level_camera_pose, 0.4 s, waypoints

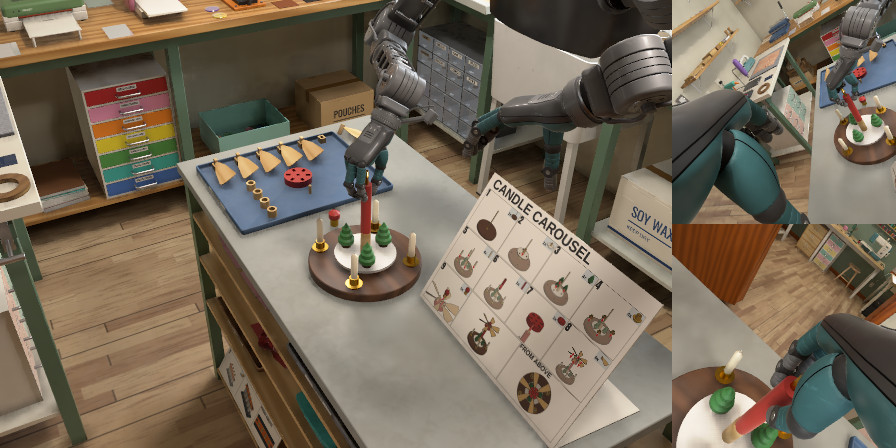R 59 763 1179, -2 100 -5, -73 -5 -68, 18, tips 15 30 124, 24 63 125, 5 64 125, -10 43 56. L 249 496 838, -14 98 11, 77 18 -61, 96, tips 15 12 123, 21 -106 124, 4 -106 125, -13 -107 122. Base. Camera 956, 0 58 81, 100 1 0
R515691545498600495427495432018t500500500i500500500m500500500r500500500 L562624460486598511577518439096t500500500i500500500m500500500r500500500 B500500500

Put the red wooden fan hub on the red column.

R515684545498600495427495432036t500491500i500510500m501509500r500498509
